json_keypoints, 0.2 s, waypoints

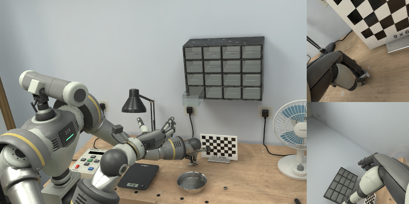R 485 -38 618, -25 96 16, 96 26 -10, 81, tips 13 -10 103, 18 89 104, 3 89 105, -11 90 102, -24 88 86. L 400 629 16, -1 2 -100, 48 -88 -2, 5, tips 12 -29 105, 20 -46 106, 6 -46 105, -8 -34 48, -18 -34 44. Camera 831 -867 1055, -36 85 -39, 93 34 -11
{"right": {"points": [514.5, -152.7, 598.8, 436.7, -51.2, 623.0, 533.3, -24.8, 613.3], "thumb": [12.5, -10.3, 103.3], "index": [17.7, 89.0, 104.3], "middle": [3.3, 89.5, 105.3], "ring": [-10.5, 89.9, 102.2], "little": [-23.7, 87.8, 85.8]}, "left": {"points": [401.2, 627.0, 135.7, 405.7, 618.1, 15.4, 393.8, 639.9, 16.0], "thumb": [12.3, -28.6, 104.7], "index": [19.6, -45.8, 105.6], "middle": [5.9, -46.4, 105.3], "ring": [-8.0, -34.3, 48.2], "little": [-17.9, -33.6, 44.0]}}

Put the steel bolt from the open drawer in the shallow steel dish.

{"right": {"points": [514.4, -152.9, 598.8, 436.6, -51.4, 623.0, 533.2, -25.0, 613.3]}, "left": {"points": [401.1, 626.9, 147.7, 404.6, 620.2, 27.5, 395.0, 637.8, 27.9], "thumb": [13.7, -42.8, 100.1], "index": [19.0, -38.9, 103.6], "middle": [4.9, -40.8, 102.7], "ring": [-8.1, -34.6, 47.7], "little": [-17.6, -33.8, 43.9]}}
